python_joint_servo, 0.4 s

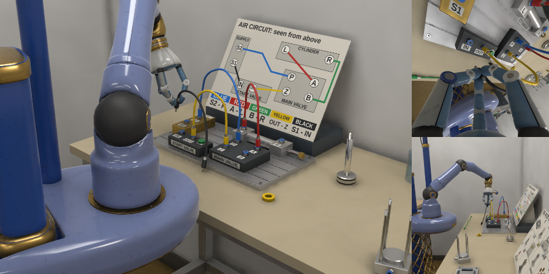R joints -57 47 7 70 -23 84 144, 368 394 153, 11 -44 -89, 24 -86 45, 6, tips 0 -8 144, 11 3 145, -12 3 145. Torso joints 581. Base. Camera -334 -1049 731, 44 80 -40, 87 -49 0
arm.servo_j([-0.991, 0.825, 0.125, 1.225, -0.397, 1.470, 2.506])
arm.gripper.move(0.006)
arm.move_thumb(0.000, -0.008, 0.144)
arm.move_index(0.011, 0.003, 0.145)
arm.move_middle(-0.012, 0.003, 0.145)
torso.move(0.581)
base.move(0.000, 0.000, 0.000)

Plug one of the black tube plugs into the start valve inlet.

arm.servo_j([-1.050, 1.053, 0.072, 0.994, -0.456, 1.570, 2.499])
arm.gripper.move(0.000)
arm.move_thumb(0.000, -0.005, 0.143)
arm.move_index(-0.004, -0.001, 0.137)
arm.move_middle(0.004, 0.000, 0.136)
